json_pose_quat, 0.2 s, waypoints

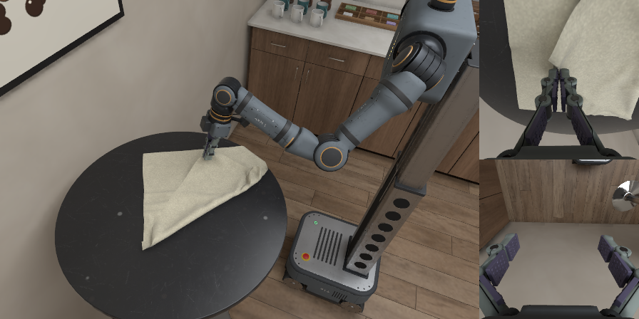R 402 -337 1417, 0 0 -100, 0 100 0, 106. L 558 420 1138, 19 18 -97, -70 72 0, 2. Camera 223 1088 1908, 22 -65 -73, -93 -38 5
{"right": {"position": [0.402, -0.337, 1.417], "rotation": [0.001, 0.000, -1.000, 0.000], "gripper": 0.106}, "left": {"position": [0.558, 0.420, 1.138], "rotation": [0.121, -0.374, 0.918, 0.048], "gripper": 0.002}}

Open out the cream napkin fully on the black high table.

{"right": {"rotation": [0.000, 0.000, -1.000, 0.001]}, "left": {"position": [0.552, 0.424, 1.145], "rotation": [0.110, -0.379, 0.918, 0.037], "gripper": 0.005}}
